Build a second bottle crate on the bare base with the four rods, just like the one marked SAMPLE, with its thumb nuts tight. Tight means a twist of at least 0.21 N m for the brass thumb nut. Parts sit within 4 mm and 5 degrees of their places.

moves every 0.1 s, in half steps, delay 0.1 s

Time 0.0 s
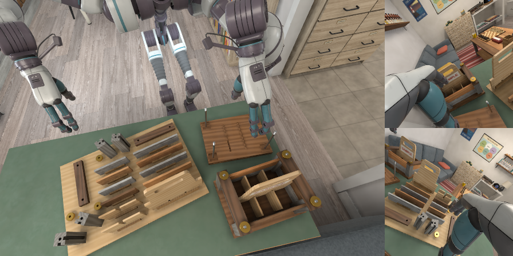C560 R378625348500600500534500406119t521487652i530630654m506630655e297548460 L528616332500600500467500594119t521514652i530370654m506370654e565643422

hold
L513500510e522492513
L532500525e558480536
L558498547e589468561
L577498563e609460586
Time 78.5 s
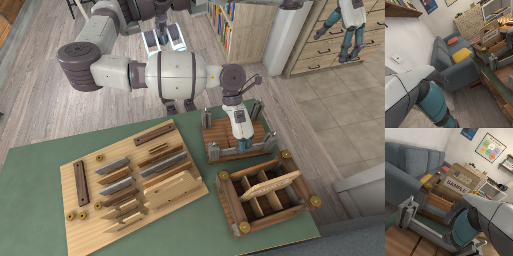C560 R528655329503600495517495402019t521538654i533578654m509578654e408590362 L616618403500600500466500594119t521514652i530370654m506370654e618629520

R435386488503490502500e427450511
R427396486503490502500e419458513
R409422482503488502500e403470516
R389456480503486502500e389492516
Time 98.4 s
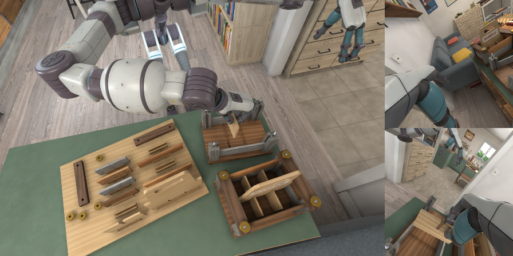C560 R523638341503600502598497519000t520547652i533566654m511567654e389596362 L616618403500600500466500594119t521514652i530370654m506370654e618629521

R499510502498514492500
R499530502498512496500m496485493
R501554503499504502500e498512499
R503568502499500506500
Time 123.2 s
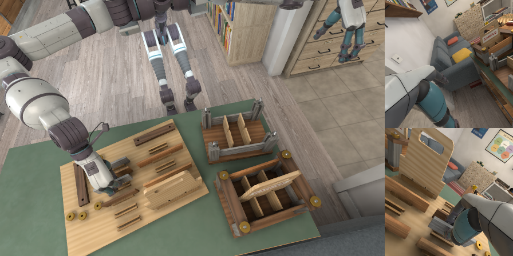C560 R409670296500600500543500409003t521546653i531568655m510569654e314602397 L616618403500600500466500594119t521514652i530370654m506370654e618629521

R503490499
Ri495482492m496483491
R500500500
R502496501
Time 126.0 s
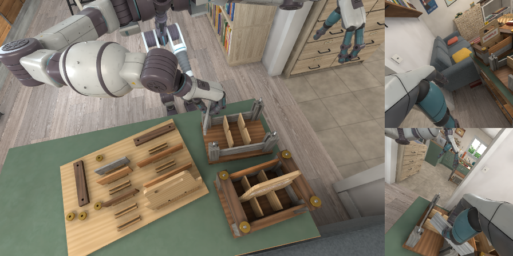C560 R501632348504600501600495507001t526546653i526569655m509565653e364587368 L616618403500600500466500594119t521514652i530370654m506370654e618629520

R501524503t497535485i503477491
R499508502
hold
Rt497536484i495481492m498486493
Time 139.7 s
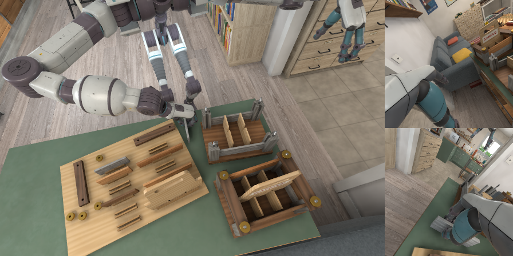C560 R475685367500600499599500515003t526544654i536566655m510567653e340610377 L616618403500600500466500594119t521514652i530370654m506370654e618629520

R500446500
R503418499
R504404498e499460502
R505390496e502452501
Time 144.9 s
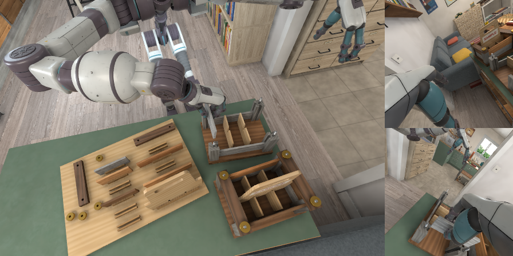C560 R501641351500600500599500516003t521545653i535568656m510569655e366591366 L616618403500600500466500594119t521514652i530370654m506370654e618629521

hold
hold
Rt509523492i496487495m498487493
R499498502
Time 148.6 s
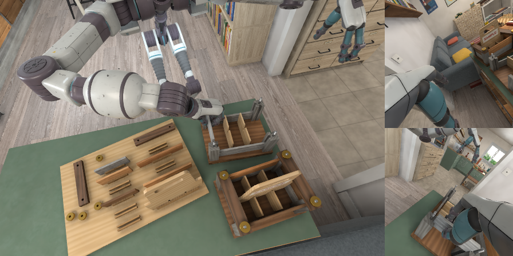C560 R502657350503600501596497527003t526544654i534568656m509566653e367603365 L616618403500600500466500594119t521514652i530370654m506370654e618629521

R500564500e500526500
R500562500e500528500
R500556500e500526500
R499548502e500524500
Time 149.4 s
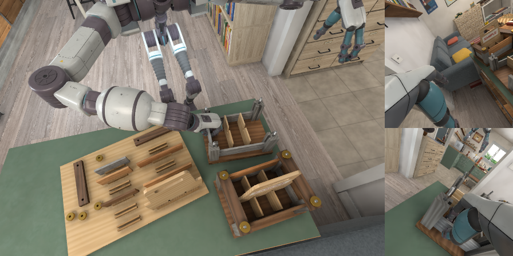C560 R502679350503600501596497527003t526544654i534568656m508566653e367612365 L616618403500600500466500594119t521514652i530370654m506370654e618629521

hold
R499500502
Rt499518494i497489496m500495498
R500498500t500506498i499496498m500498499
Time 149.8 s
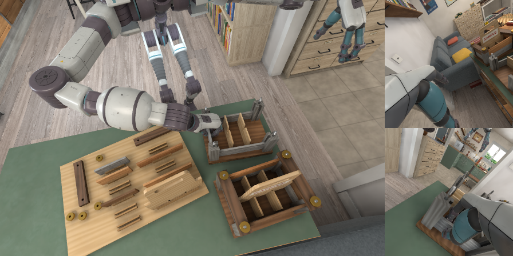C560 R502679350503600501596497527003t526544654i534568656m508566653e367612365 L616618403500600500466500594119t521514652i530370654m506370654e618629521

Rt500499500i500501500m500501500
hold
Ri500501500m500501500
Rt500499500m500501500
Rt500497500i500503500m500503500
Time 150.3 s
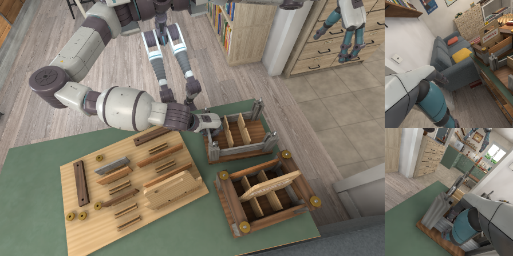C560 R502679350503600501596497527007t526542654i534570656m508568653e367612365 L616618403500600500466500594119t521514652i530370654m506370654e618629521

Rt498494499i500509500m500508500
Rt497494499i499510499m500509501
Rt497498499i499506499m501507501
Rt497501500i500501499
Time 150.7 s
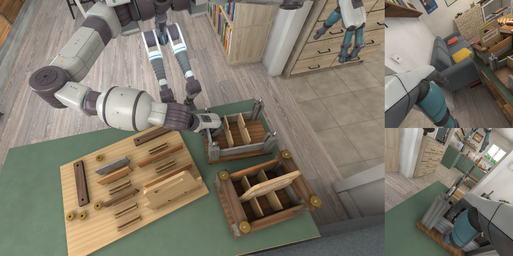C560 R502679350503600501596497527021t524536653i534579655m508576654e367612365 L616618403500600500466500594119t521514652i530370654m506370654e618629521

R500492500
R500466500
R500438500i500499500e497470501
R500412500e497456501
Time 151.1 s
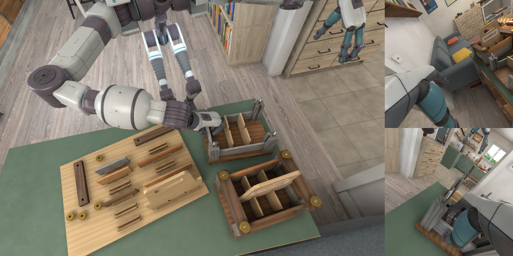C560 R502674350503600501596497527020t522538653i534579655m509578654e367611365 L616618403500600500466500594119t521514652i530370654m506370654e618629521

R497394498500502500500e494448503
R487384495502506501500e484446507
R466390487502514501500e463442516
R428418477500532500500
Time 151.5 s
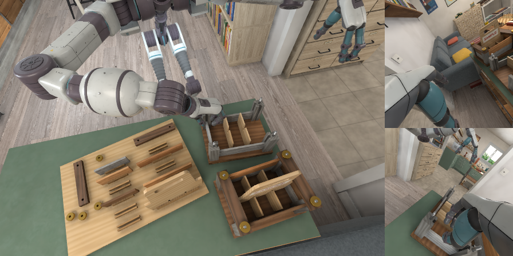C560 R500651350503600501597497524020t522538653i534578655m509578654e365601366 L616618403500600500466500594119t521514652i530370654m506370654e618629521

R396446468500546500500
R380470463502552501500e386476554
R377486461501554503500e391482560
R379494462501554503500e396488564
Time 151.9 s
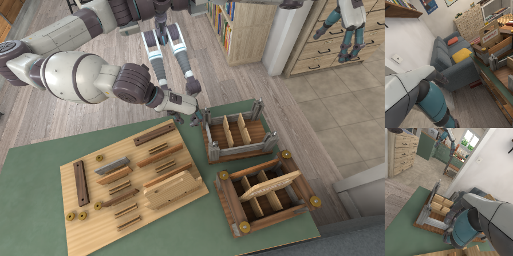C560 R477641343503600500599497489020t522538653i534578655m509578654e345593375 L616618403500600500466500594119t521514652i530370654m506370654e618629521

R379500462499552502500e405500565
R380504463499552502500e415508564
R382512464501550503500e425510561
R389516464501546503500e435514557
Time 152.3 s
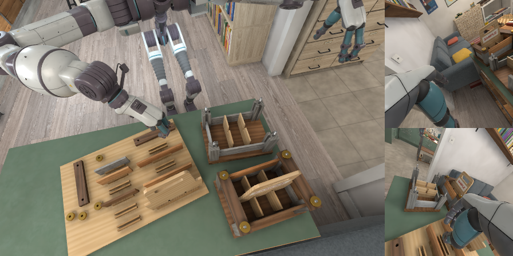C560 R450641334502600500587498451020t522538653i534578655m509578654e324592389 L616618403500600500466500594119t521514652i530370654m506370654e618629521

R396524465501542503500e444516553
R401532468501538503500
R407536469498536503500
R412542472498532503500
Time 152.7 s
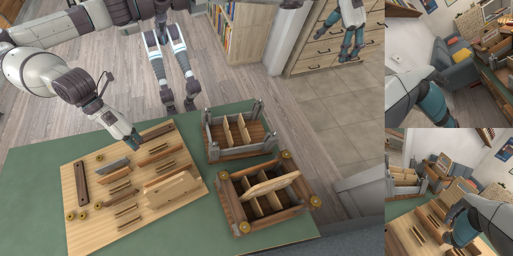C560 R428646327502600500568499427020t522538653i534578655m509578654e310596401 L616618403500600500466500594119t521514652i530370654m506370654e618629521

R420544474501528503500
R426550476501524503500
R434552478499520502500
R439554481499516502500
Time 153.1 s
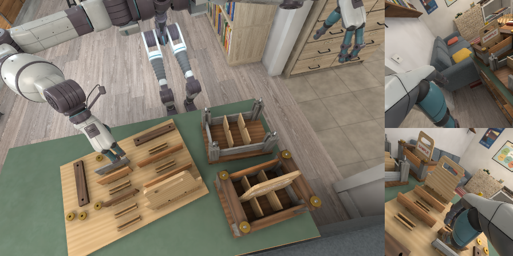C560 R410657322501600500552500414020t522538653i534578655m509578654e303602410 L616618403500600500466500594119t521514652i530370654m506370654e618629521

R447552483499514502500
R459546488500510500500
R470536492500506500500e491502511
R484518495
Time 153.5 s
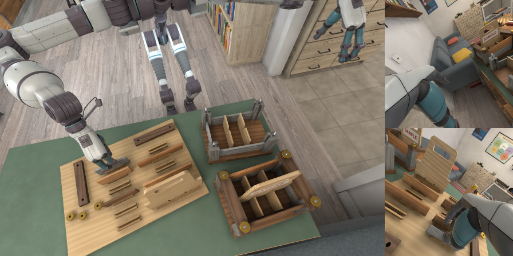C560 R400667319501600500543500410020t522538653i534578655m509578654e299605415 L616618403500600500466500594119t521514652i530370654m506370654e618629521

hold
hold
R503506499
R502514497501502503500
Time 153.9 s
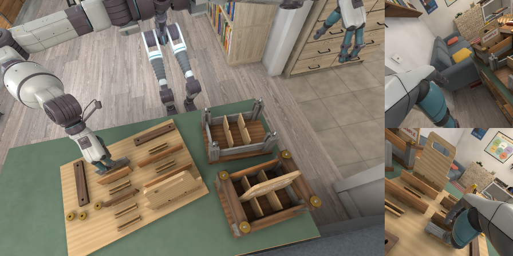C560 R399669318501600500543500410020t522538653i534578655m509578654e299605416 L616618403500600500466500594119t521514652i530370654m506370654e618629521

R501528498
R500542500t500502500i500498500m500499500
R500546500t500506500i500495500m500496500
R500540500i500495500
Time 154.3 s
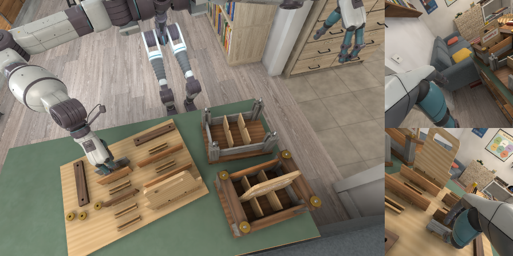C560 R399676318499600500542501409018t522539653i534577655m509577654e300606414 L616618403500600500466500594119t521514652i530370654m506370654e618629521

R499524502t500506500i500494500m500495500
Rt500505500i500494500m500496500
Rt500505500i500494500m500496501
R500502500t500500499i500499499m500495500
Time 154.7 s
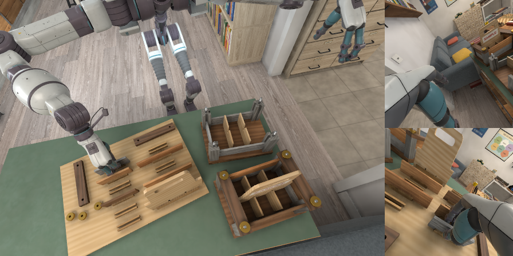C560 R399680318499600500542500409007t522544654i534571655m509572654e300607414 L616618403500600500466500594119t521514652i530370654m506370654e618629521

Rt500506498i499496499m500499499
R500498500t501515495i498493497m500496497
R500476500t502523492i498490496m499493495
R500454500t502522492i498489496m499491496
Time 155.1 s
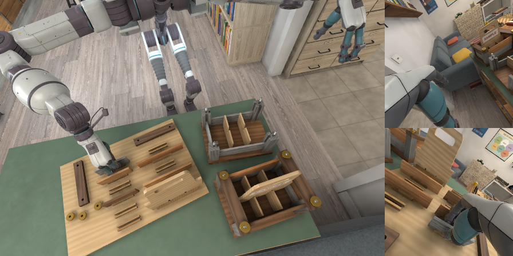C560 R399679318499600500542501409004t522546653i534570655m509571654e300607414 L616618403500600500466500594119t521514652i530370654m506370654e618629521

R502442501m499491496
R502444501
R501466498i497489496
R499488497
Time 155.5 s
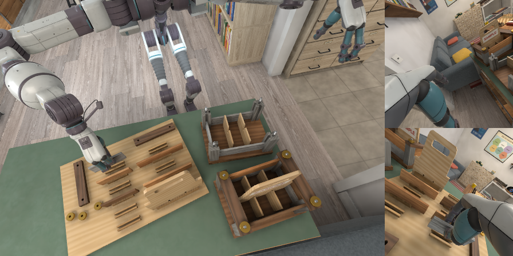C560 R399668318500600500542500409003t521547653i534570655m509571654e299606415 L616618403500600500466500594119t521514652i530370654m506370654e618629521

hold
R500500500
R505498503500498500500
R528492507500490500500e507490488
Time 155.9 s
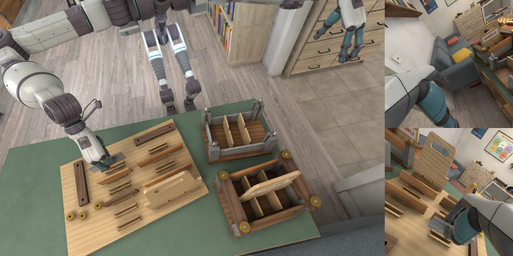C560 R399667318499600500542500409003t521547653i534570655m509571654e299605415 L616618403500600500466500594119t521514652i530370654m506370654e618629521

R555484513498482499500e517484475
R585472521498474499500e526480464
R607462527500470500500
R617452529500468500500
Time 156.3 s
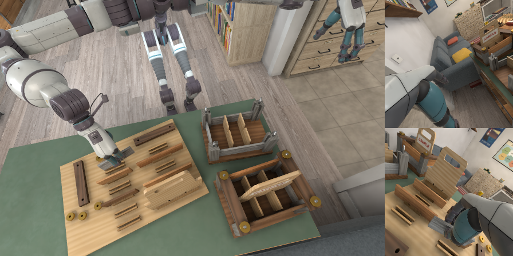C560 R413663321500600499556499417003t521547653i534570655m509571654e303603410 L616618403500600500466500594119t521514652i530370654m506370654e618629521

R617448529501470498500
R616446528501472498500e555468444
R616446528501472498500e561462443
R615444529499474497500e567464444
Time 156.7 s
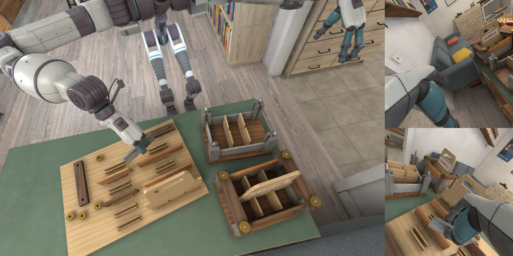C560 R439651328500600499573499431003t521547653i534570655m509571654e314597397 L616618403500600500466500594119t521514652i530370654m506370654e618629521

R615444529499474497500e571466446
R616444528500474500500e579468444
R616442528500474500500e584466447
R615444529501474498500e585466452
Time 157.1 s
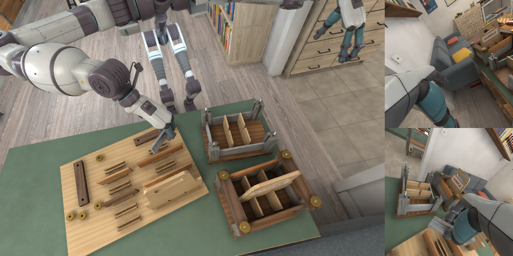C560 R464639334500600499585499447003t521547653i534570655m509571654e330589385 L616618403500600500466500594119t521514652i530370654m506370654e618629521

R613444528499474497500e585472457
R613446528499474497500e590472460
R613450528501476498500e595472463
R611454527501476498500t504520493m499490495e598478467
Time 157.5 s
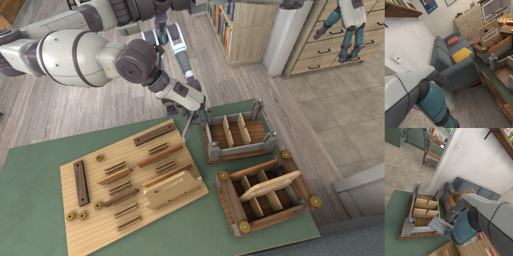C560 R489627340501600499594499465003t521547653i534570655m509571654e350582374 L616618403500600500466500594119t521514652i530370654m506370654e618629521

R609460526499476497500e595482472
R605470526499478497500e596492475
R603474525499478497500e598494478
R601484526499478497500e596500482
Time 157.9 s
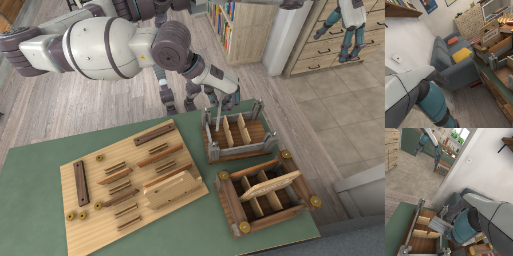C560 R513619346502600500598498482003t521546653i534570655m509571654e372578368 L616618403500600500466500594119t521514652i530370654m506370654e618629521

R599490525499480497500e596500486
R594502525500482500500e594506490
R589512522498482499500e590512492
R581524519499484497500e577520494
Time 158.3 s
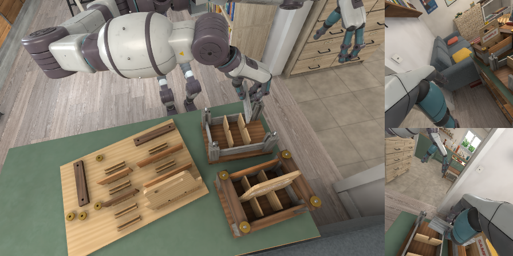C560 R534618351502600500600498498003t521546653i534570655m509571654e393578365 L616618403500600500466500594119t521514652i530370654m506370654e618629521

R572532519499486497500e569522496
R564538517499490497500e559526497
R556546514501492498500e554528499
R546550513500492500500
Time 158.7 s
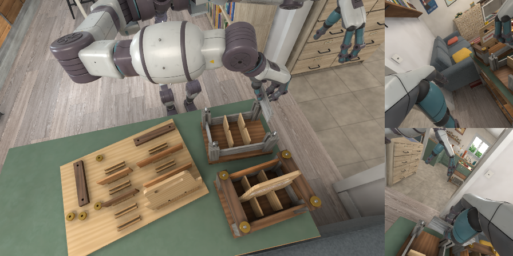C560 R550625355503600500600497507003t521546653i534570655m509571654e410582364 L616618403500600500466500594119t521514652i530370654m506370654e618629521

R538552510498494499500
R528548507498496499500
R520538505
R510520503
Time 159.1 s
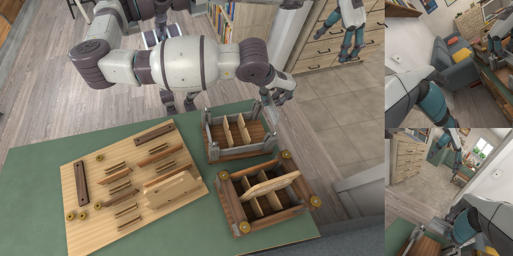C560 R557636357502600500599498512003t521546653i534570655m509571654e418589363 L616618403500600500466500594119t521514652i530370654m506370654e618629521

R503508502
hold
hold
R499504502501498498500
R497510501e497506498
